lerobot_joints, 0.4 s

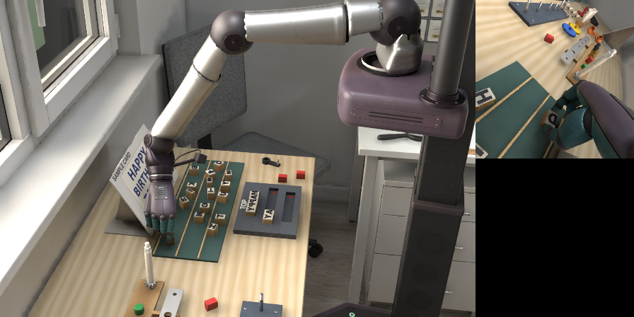R joints -16 95 -7 53 -122 -54 40, 532 218 26, 0 0 -100, -36 93 0, 10, tips 15 29 124, 16 65 125, 6 44 68, -10 40 60, -21 40 54. Torso joints 909. Base. Camera 11 1352 986, 25 -82 -51, -96 -29 0
{"j1.pos": -16.0, "j2.pos": 95.0, "j3.pos": -6.9, "j4.pos": 52.6, "j5.pos": -121.5, "j6.pos": -54.1, "j7.pos": 40.3, "grip.pos": 11, "thumb_x.pos": 15.0, "thumb_y.pos": 29.1, "thumb_z.pos": 123.8, "index_x.pos": 15.7, "index_y.pos": 64.9, "index_z.pos": 125.0, "middle_x.pos": 6.0, "middle_y.pos": 44.0, "middle_z.pos": 68.1, "ring_x.pos": -9.7, "ring_y.pos": 40.3, "ring_z.pos": 60.2, "little_x.pos": -20.7, "little_y.pos": 40.3, "little_z.pos": 54.5, "t1.pos": 908.7, "forward.pos": 0.0, "left.pos": 0.0, "turn_left.pos": 0.0}

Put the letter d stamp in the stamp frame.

{"j1.pos": -16.1, "j2.pos": 94.2, "j3.pos": -6.8, "j4.pos": 53.7, "j5.pos": -121.5, "j6.pos": -54.0, "j7.pos": 40.0, "grip.pos": 0, "thumb_x.pos": 17.0, "thumb_y.pos": 42.1, "thumb_z.pos": 120.8, "index_x.pos": 17.2, "index_y.pos": 53.1, "index_z.pos": 121.5, "middle_x.pos": 6.0, "middle_y.pos": 44.1, "middle_z.pos": 63.2, "ring_x.pos": -9.7, "ring_y.pos": 41.3, "ring_z.pos": 56.8, "little_x.pos": -21.2, "little_y.pos": 41.2, "little_z.pos": 51.2, "t1.pos": 908.8, "forward.pos": -0.1, "left.pos": 0.2, "turn_left.pos": 0.0}
